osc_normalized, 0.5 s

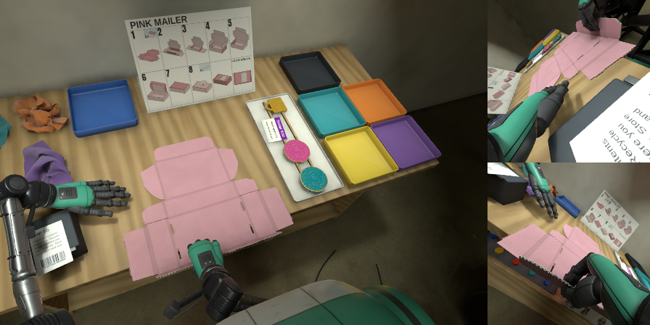R 371 51 833, 14 1 -99, 99 2 14, 0, tips 15 38 124, 22 50 125, 4 51 124, -13 50 122, -27 49 109. L 599 292 805, 0 -7 -100, -2 100 -7, 28, tips 55 -104 74, 27 -141 100, 4 -153 102, -17 -145 97, -40 -122 86. Base. Camera 182 103 1654, 45 -29 -84, -35 -93 13

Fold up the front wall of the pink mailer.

[-0.016, 0.001, -0.024, 0.000, -0.061, -0.009, 1.00, 0.000, 0.000, 0.000, 0.000, 0.000, 0.000, 0.000, 0.000, 0.000, 0.000, 0.000, 0.000, 0.000, 0.000, 0.000, 0.000, 0.000, 0.000, 0.000, 0.000, 0.000, 0.41, 0.000, 0.000, 0.000, 0.000, 0.000, 0.000, 0.000, 0.000, 0.000, 0.000, 0.000, 0.000, 0.000, 0.000, 0.000, 0.000, 0.000, 0.000]
